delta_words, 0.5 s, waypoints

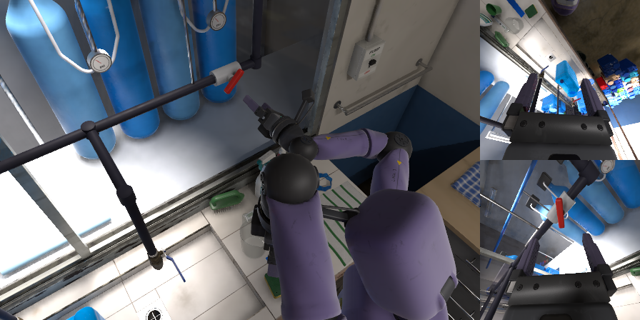R 43 615 669, -55 0 83, 61 69 40, 68. L 57 519 241, 0 100 0, -19 0 -98, 68. Camera 2247, 0 78 62, 100 0 0

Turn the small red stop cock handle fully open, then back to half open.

done
